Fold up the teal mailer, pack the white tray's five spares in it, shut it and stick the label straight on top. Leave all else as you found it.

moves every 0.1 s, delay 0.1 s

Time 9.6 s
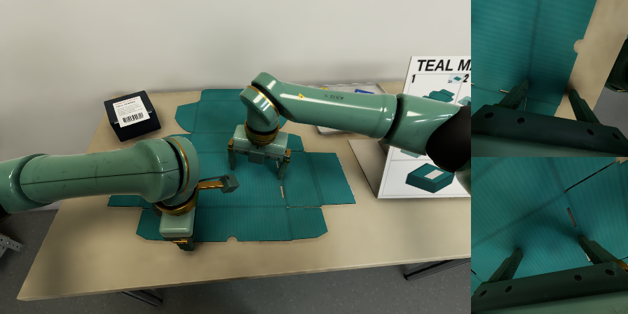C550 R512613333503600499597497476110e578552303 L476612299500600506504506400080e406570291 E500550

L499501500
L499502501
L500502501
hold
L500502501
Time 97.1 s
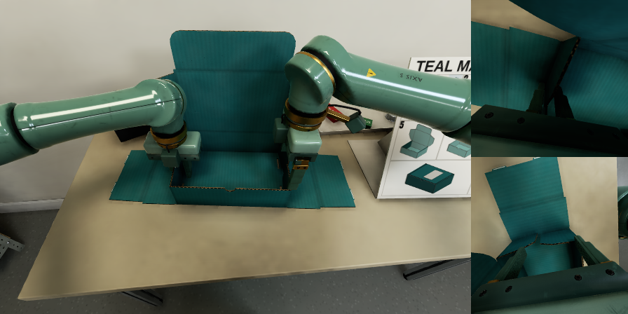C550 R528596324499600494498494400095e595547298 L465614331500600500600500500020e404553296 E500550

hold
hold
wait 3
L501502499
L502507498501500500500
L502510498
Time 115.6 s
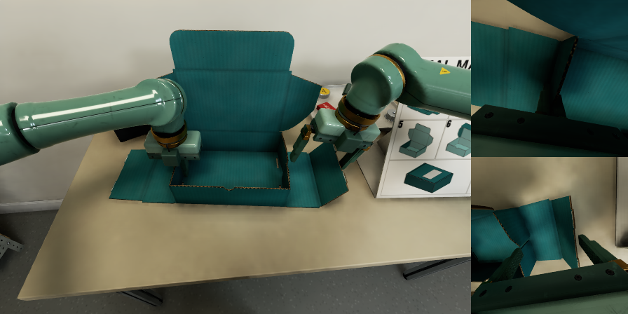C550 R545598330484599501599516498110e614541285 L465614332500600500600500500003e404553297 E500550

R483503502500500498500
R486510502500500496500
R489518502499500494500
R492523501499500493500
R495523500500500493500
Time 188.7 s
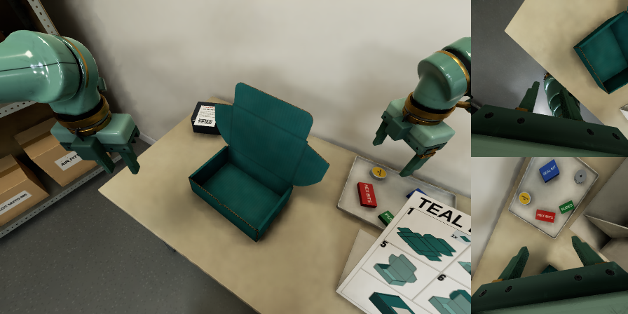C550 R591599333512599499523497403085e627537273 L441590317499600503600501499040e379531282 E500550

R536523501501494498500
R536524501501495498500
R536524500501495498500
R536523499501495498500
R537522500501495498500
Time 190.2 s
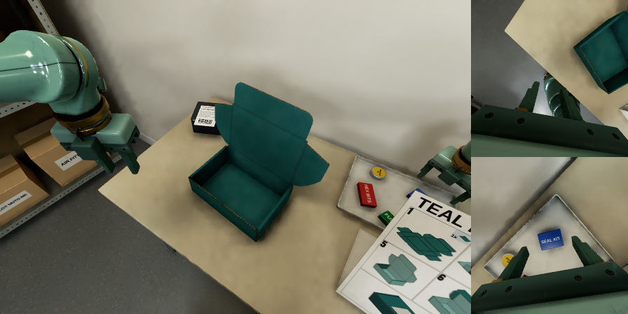C550 R642633334520598507545497411085e631548263 L441590317499600503600501499040e379531282 E500550

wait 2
R500500500
R500509500
R500525500
R500536499
R500539499
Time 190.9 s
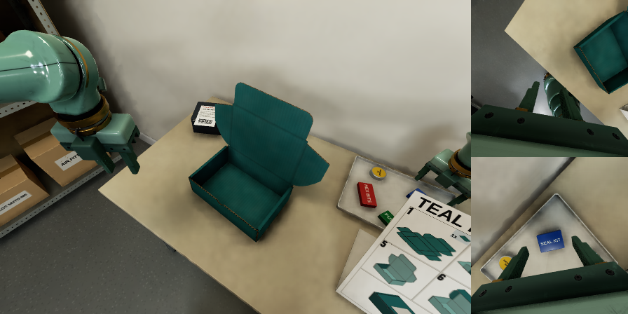C550 R642638335520598507545497411085e630550265 L441590317499600503600501499040e379531282 E500550

R500529499500499500500
R499513499
R499502499
hold
hold
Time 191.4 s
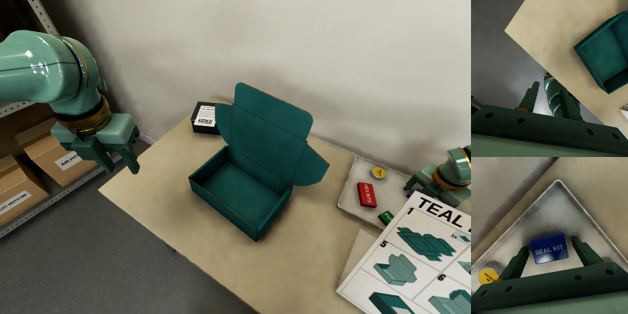C550 R642651334520598507546497411085e627557268 L441590317499600503600501499040e379531282 E500550

R500499501500501500469
R500498502
R500498501
hold
hold
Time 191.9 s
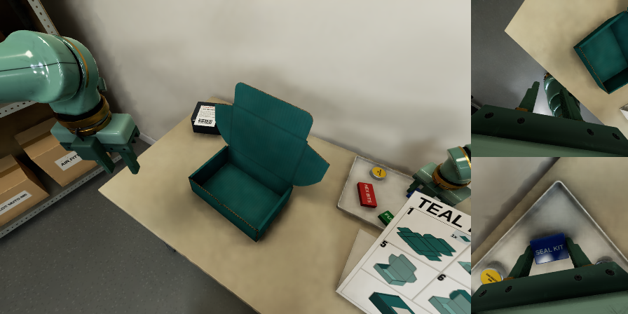C550 R642650335520598507545497411061e627557268 L441590317499600503600501499040e379531282 E500550

R500499500500500500492
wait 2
R500489500
R500477500
R500465499
R499457499
R492456500500501500500
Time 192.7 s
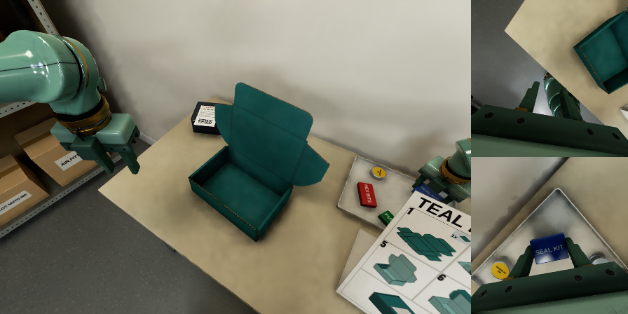C550 R642641335520598507545497411061e629552266 L441590317499600503600501499040e379531282 E500550

R483460500499503501500
R472465500499504502500
R463469501499505502500
R458473501499506502500e498489506
R456475501499506502500
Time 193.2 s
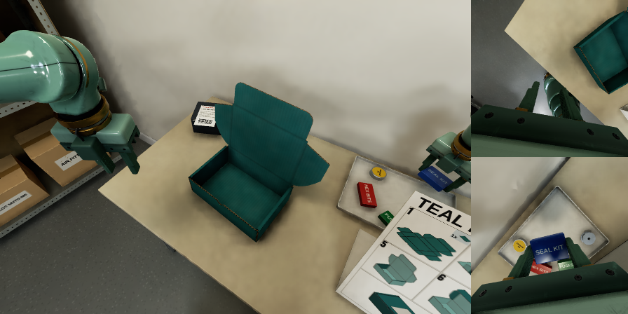C550 R631620335519598505540497408061e632544261 L441590317499600503600501499040e379531282 E500550

R457476500499506502500
R457477500498506503500
R456477500498506503500
R456478500499506502500
R457477499499506502500
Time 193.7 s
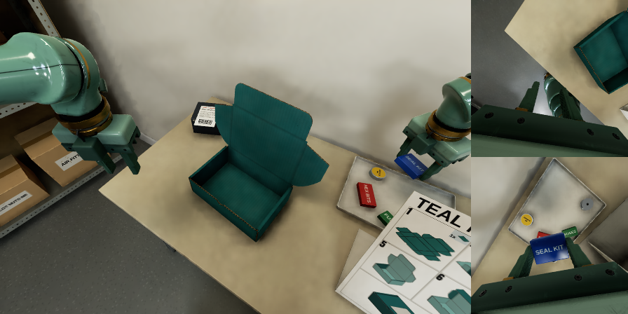C550 R607608335515599502529497404061e630540267 L441591317499600503600501499040e379531282 E500550

R457476498499506502500
R458477496499505502500
R458478493499505502500
R458485487
R458491481500501501500
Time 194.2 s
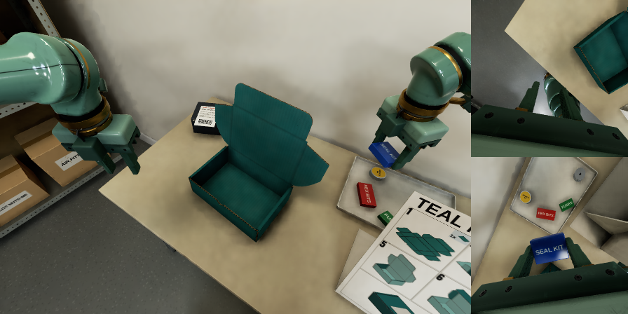C550 R584596333512599499519497402061e625537276 L441591317499600503600501499040e379531282 E500550

R459494477
R459496475
R459498475
R459499476
R458500480500499501500
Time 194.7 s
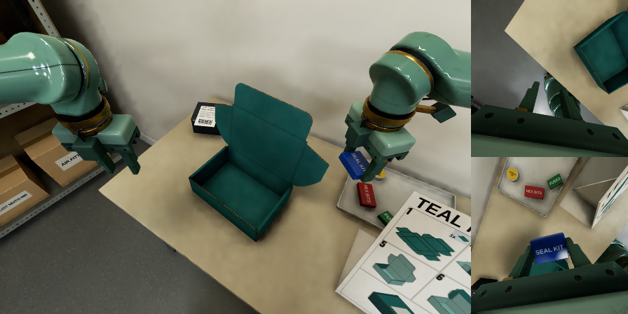C550 R562592322512599499518497402061e619536284 L441591318499600503600501499040e379531282 E500550

R457502488500496500500
R459509503500492499500
R463515518500489499500
R465517525501487499500
R467518528502486499500
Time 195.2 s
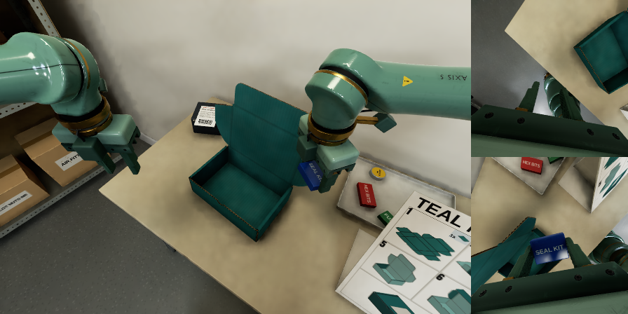C550 R538597321514599500530496405061e599538300 L441591317499600503600501499040e380531282 E500550

R467518529502486499500
R468518529502486499500
R468519530502486499500
R468519532502486499500
R468519531502486499500
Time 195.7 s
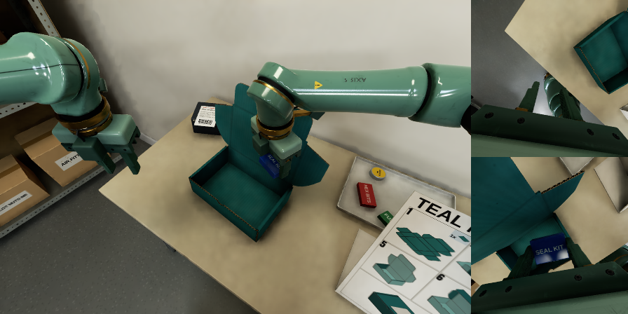C550 R521606335516599506552497414061e582541307 L441591317499600503600501499040e379531282 E500550

R468518530502486499500
R468518530502486499500
R469521529502486499500
R474529524502488499500
R482537518502492499500
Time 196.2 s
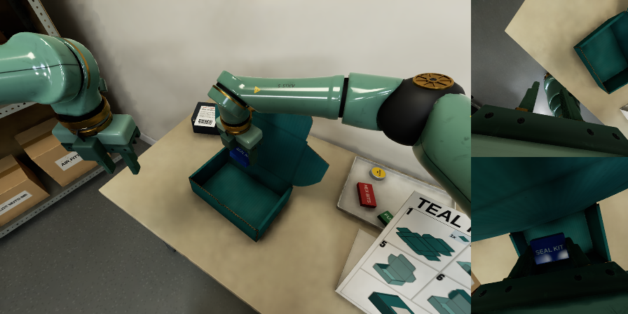C550 R502618352516598511573496432061e554549309 L441591317499600503600501499040e379531282 E500550

R492543511502496500500
R500545505
R502544501
R502540499
R501531499
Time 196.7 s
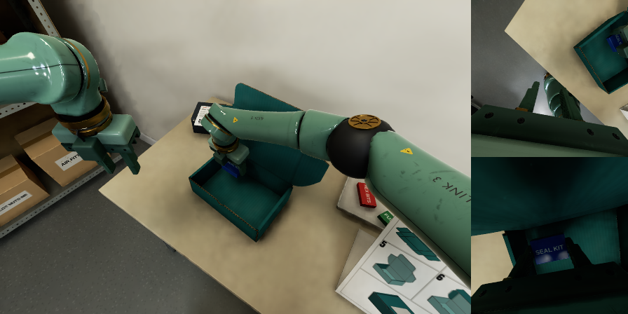C550 R498642355516598513576496435061e544564304 L441591317499600503600501499040e379531282 E500550

R501521500e495516494
R501512500
R501506501
R501502500
hold
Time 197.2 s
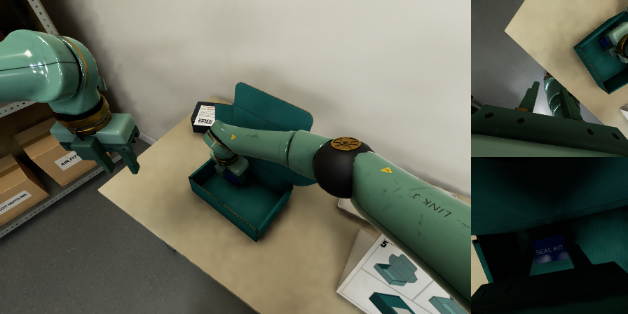C550 R498649355516598514576497436061e542567302 L441590317499600503600501499040e379531281 E500550

hold
hold
hold
R500500500500500500514
R500500500500500500511
hold
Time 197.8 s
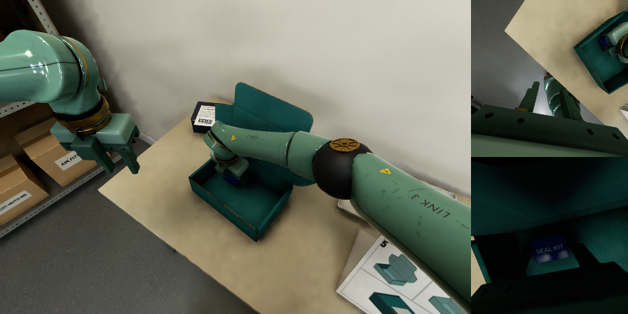C550 R498650355516598514576497436075e542568302 L441590317499600503600501499040e379531282 E500550

hold
R500498499
R500489499
R501478499
R500467500
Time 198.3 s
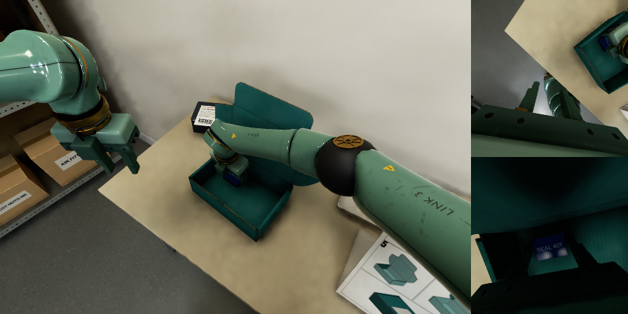C550 R498647355516598514576497436072e543567303 L441590317499600503600501499040e379531282 E500550

R499459500
R499454499
R502454498
R509458491499503500500
R518463484499507501500
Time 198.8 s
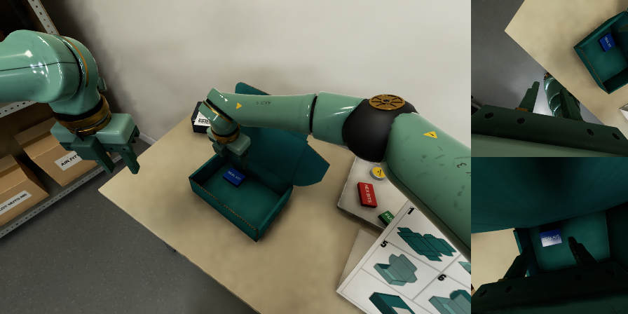C550 R499624354516598514576497435072e551553308 L441590317499600503600501499040e379531282 E500550

R526470477499511501500e539483503
R532476472499513501500
R533480470498514501500
R533482470498514501500
R533482470498514501500
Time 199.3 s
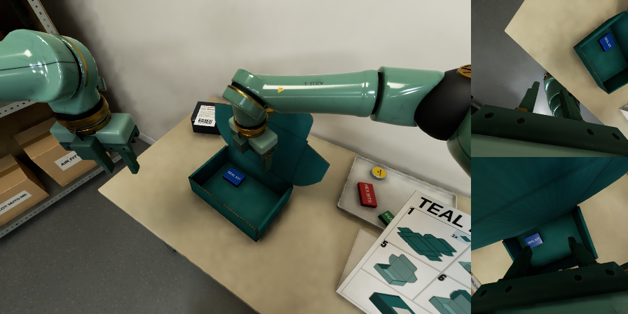C550 R516609339516598509559498419072e576542309 L441590317499600503600501499040e379531282 E500550

R533482470498514501500
R533481471498514501500
R534481471498514501500
R533481471498514501500
R532482470498514501500e536497480
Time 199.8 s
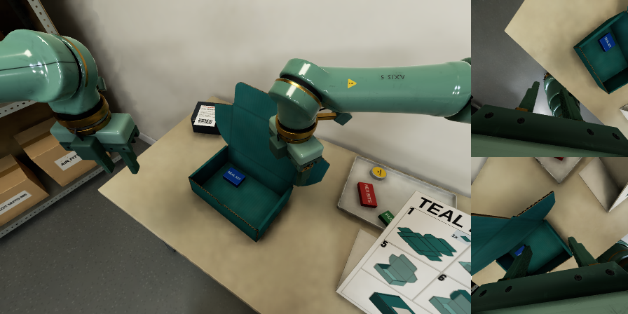C550 R534599324515599503536498407072e597537301 L441590317499600503600501499040e379531282 E500550

R534482472499513501500
R536484478499512501500
R539489492498509501500
R542495509499505500500
R543499519
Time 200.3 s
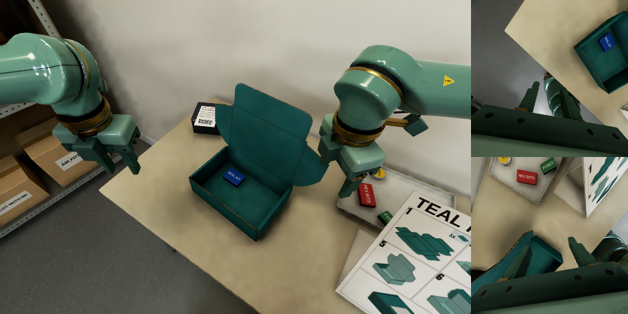C550 R552593316512599500519497402072e612536291 L441591318499600503600501499040e379531282 E500550

R541500522
R540500524
R540501526
R539504526
R538507525500499499500
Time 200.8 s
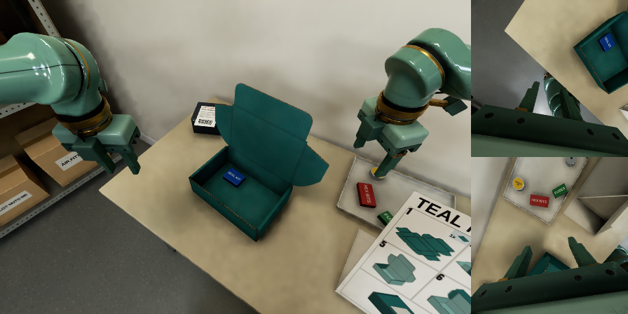C550 R574593329513599499518497402072e622535280 L441591318499600503600501499040e379531282 E500550

R538514525501496498500
R536520524501493498500
R535523523501492497500
R534524523502491496500
R533526522502491496500
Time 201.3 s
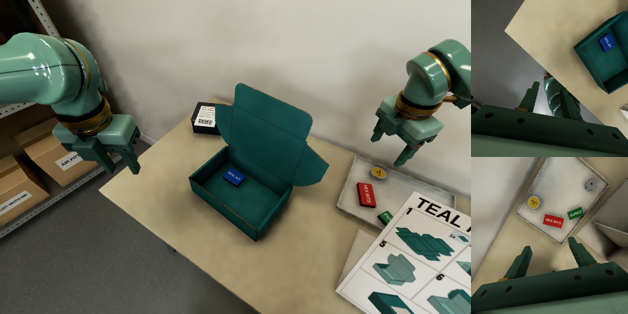C550 R594603342516599501528496404072e623537278 L441591318499600503600501499040e379531282 E500550

R532526522502491497500
R533527522502491497500
R533529523502491497500
R531530522502491497500
R528530519502492497500
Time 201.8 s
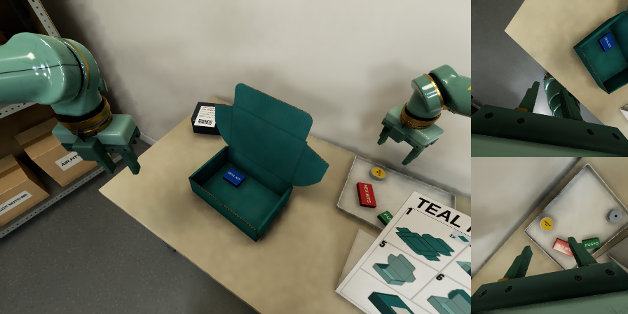C550 R612618355520598506543497410072e621544281 L441591318499600503600501499040e379531282 E500550

R519531513502494497500
R509533508
R503528504
R500520502501499500500
R499511500
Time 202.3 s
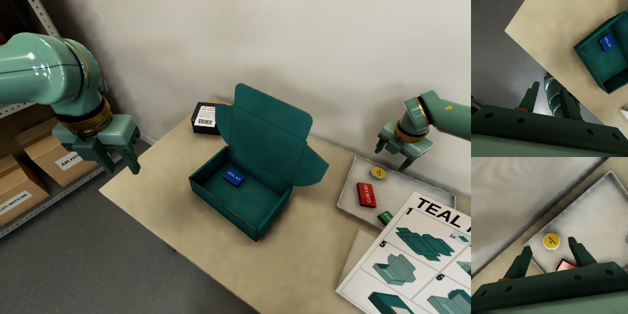C550 R620634360523597509549497413072e615553286 L441591318499600503600501499040e379531282 E500550

hold
hold
hold
R499513499500494500500
R499526499500489500500
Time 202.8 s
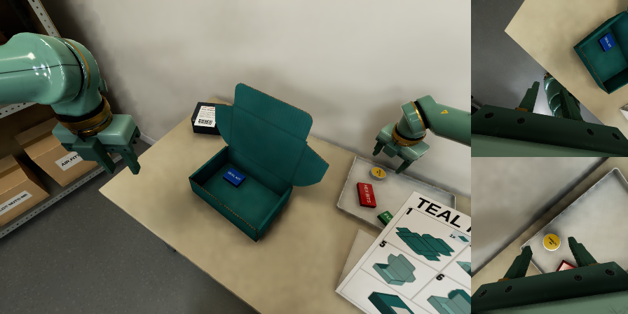C550 R619636360522597510551497414072e615554286 L441591318499600503600501499040e379531282 E500550

R499531499500487500500
R499529500500487500500
R500520500500492500500
R499509500
R500502499
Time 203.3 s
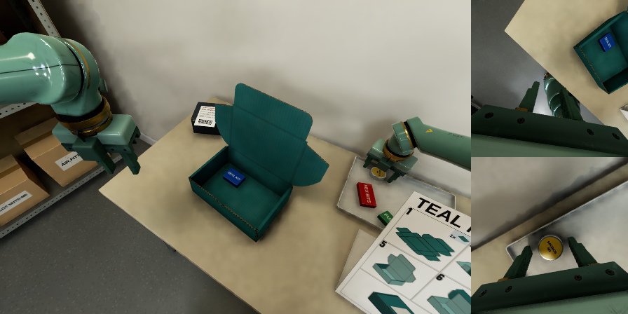C550 R619650360520597513567497425072e611562287 L441591318499600503600501499040e379531282 E500550

hold
hold
hold
R499500498501499499469
R498501496
R499501496500499500500
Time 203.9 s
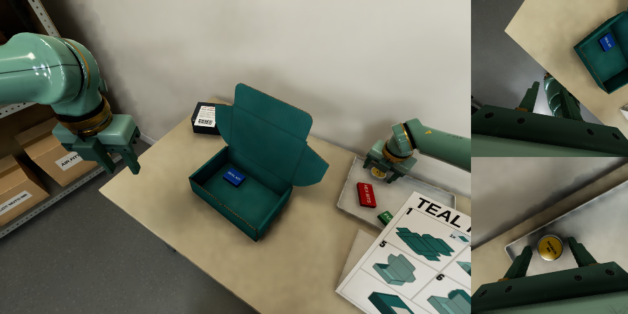C550 R619651359520597514567497426060e611562286 L441591318499600503600501499040e379531282 E500550

hold
hold
R500500500500500500493
R500500500500500500504
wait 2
R500491500
R500479500
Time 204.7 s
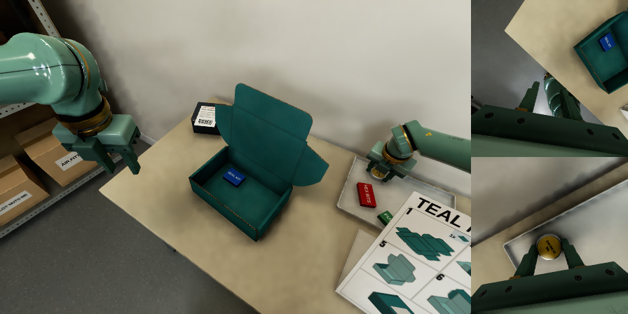C550 R619651359521597515568497427047e612562286 L441591318499600503600501499040e379531282 E500550

R500466500
R499458499
R495455496499503501500
R490456492499505501500
R482461486499508502500
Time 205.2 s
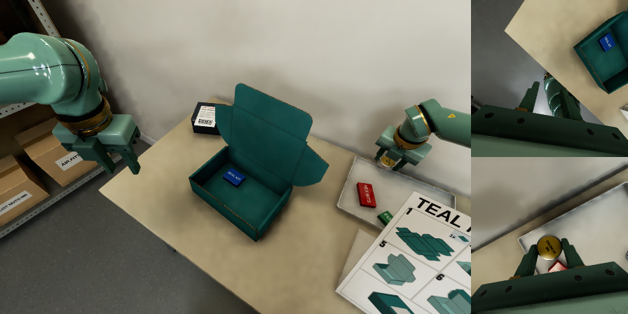C550 R618633358520597514567497425047e618552282 L441591318499600503600501499040e379531282 E500550

R474466481498511503500
R470470479498513503500
R468472479498514503500
R469472479498514503500
R469471479498513503500
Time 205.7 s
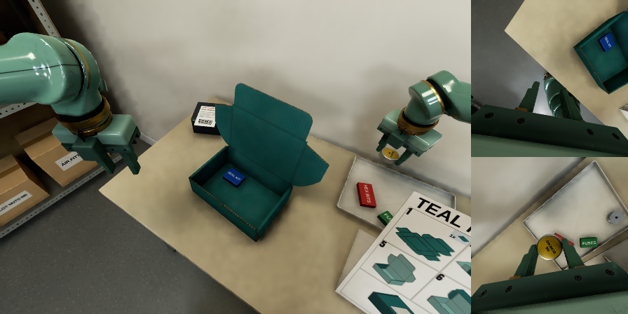C550 R602613348518598508548498412047e624541277 L441591318499600503600501499040e379531282 E500550

R469472479498513503500
R469472478498514503500
R470473478498513503500
R469475478498512503500
R466480478498509502500
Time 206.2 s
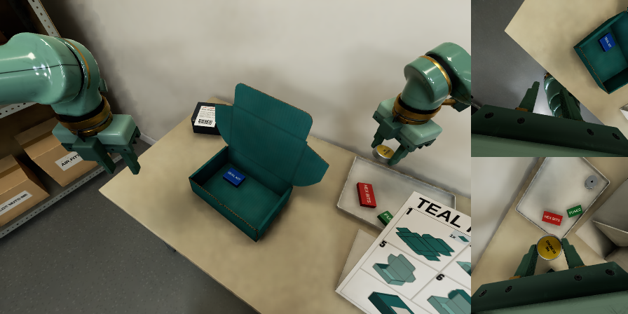C550 R588600337515599502527498404047e624537277 L441591318499600503600501499040e379531282 E500550

R464486477499505501500
R461491476
R460495475
R460497475
R460498476
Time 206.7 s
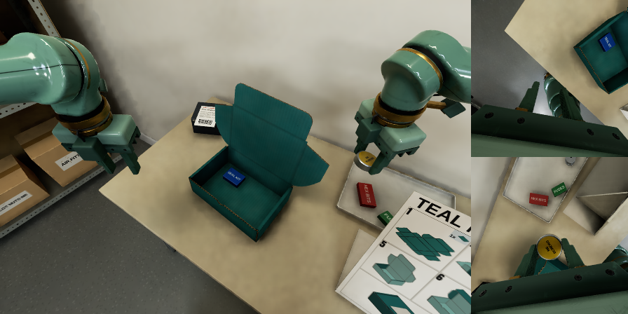C550 R566593324513599500519497402047e619535283 L441591318499600503600501499040e379531282 E500550

R459499477
R460501480499498500500
R462509491500493499500
R465517504501487499500
R470521514501484499500
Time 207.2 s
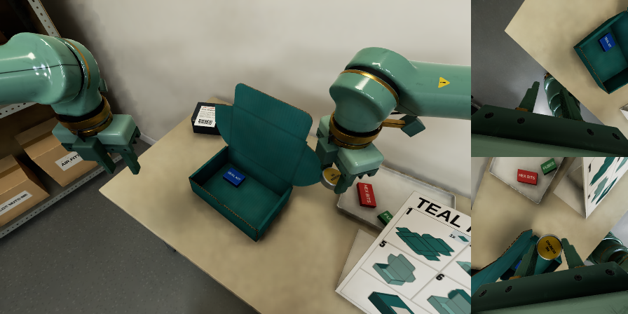C550 R547594315515599500523497403047e609536293 L441591318499600503600501499040e379531282 E500550

R474522520502483498500
R476523522502483498500
R475523523502483498500
R475522524502482498500
R476522523502482498500e473513511
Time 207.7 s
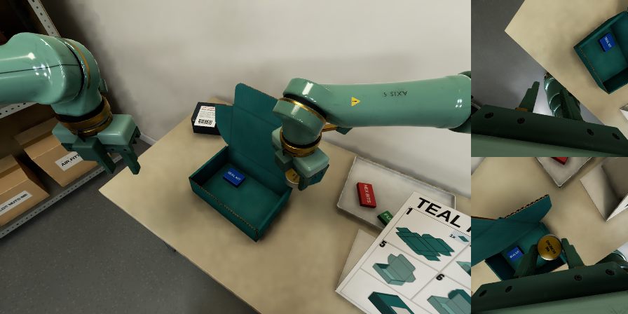C550 R530608326518598508555497416047e590541304 L441591318499600503600501499040e379531282 E500550

R476524522503483498500
R478528521503484498500
R483533517502487498500
R489539510501491499500
R495543505501495500500
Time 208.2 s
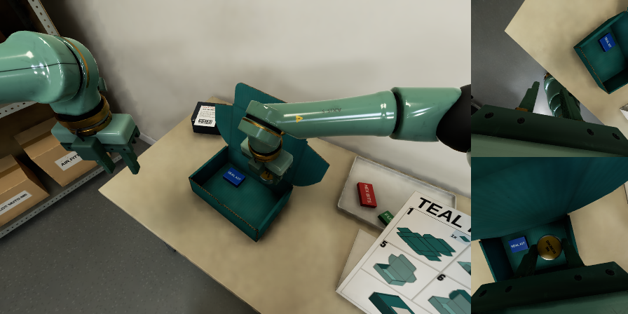C550 R520621336519597515574496433047e579548307 L441590317499600503600501499040e379531282 E500550

R500545501
R502542500
R502537500
R501528500
R501520500
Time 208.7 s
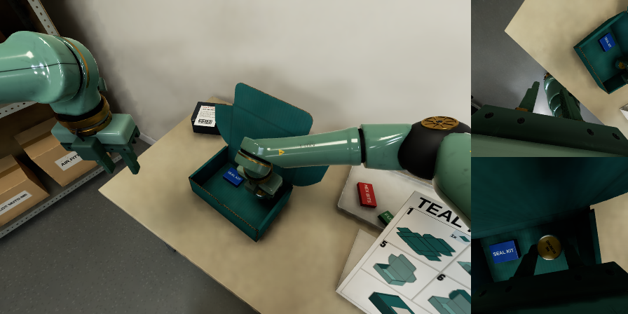C550 R519644337518597517577496437047e573561305 L441590317499600503600501499040e379531282 E500550

R501512500
R500506500
hold
hold
hold
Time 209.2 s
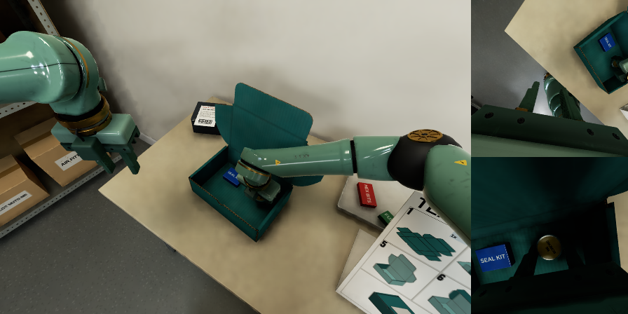C550 R519650337518597517577497437047e572565304 L441590317499600503600501499040e379531282 E500550

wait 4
R501500499500500500515
hold
R500499500
hold
R500494499e503500500
R500485499
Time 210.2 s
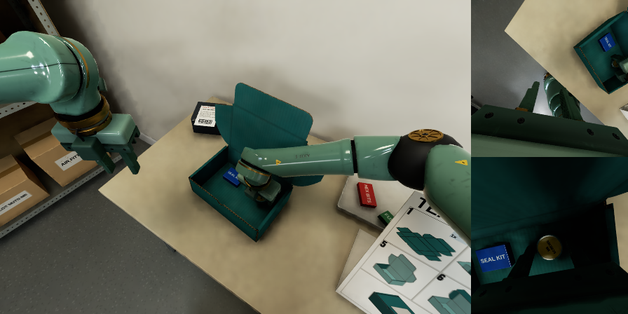C550 R519650337518597517577497437062e572565304 L441590317499600503600501499040e379531282 E500550

R499473500
R499462500
R500456499
R500454499
R504455495499503501500
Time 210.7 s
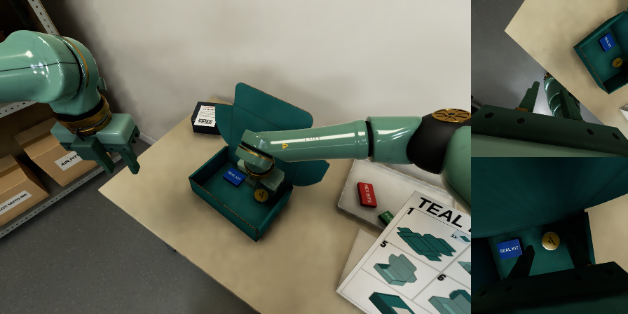C550 R519632337518597517577497437062e577552307 L441590317499600503600501499040e379531282 E500550

R510458490498507502500
R517462485497511503500e525483495
R523470481497515504500
R525476479497517505500
R524476478496517505500
